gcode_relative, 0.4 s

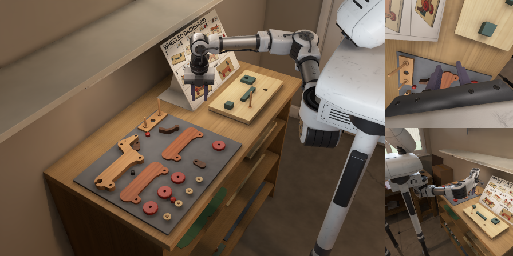R 723 -115 114, 0 0 -100, -87 -49 0, 34. Base. Camera 88 900 956, 42 -64 -64, -84 -54 -1

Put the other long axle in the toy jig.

G91 G1 X81.0 Y64.6 Z-9.2
